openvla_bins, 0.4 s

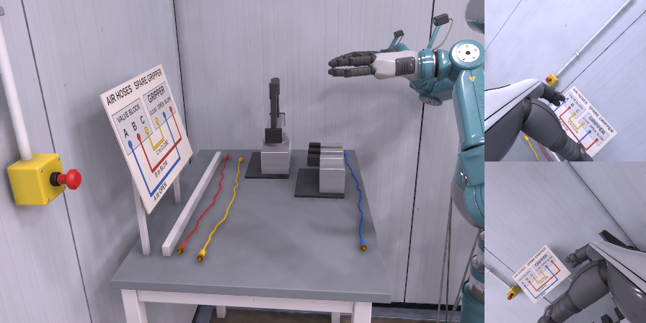R 354 -319 1436, -56 38 -74, -83 -15 54, 96, tips 15 -12 123, 21 106 124, 4 106 125. L 238 -218 965, -63 -19 75, 76 -31 57, 96, tips 15 12 123, 21 -106 124, 4 -106 125. Base. Camera 1520, -5 -93 -36

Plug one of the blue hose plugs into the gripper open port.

128 128 128 128 128 128 255 128 128 128 128 128 128 128 128 128 128 128 128 128 128 128 255 128 128 128 128 128 128 128 128 128 151 130 167
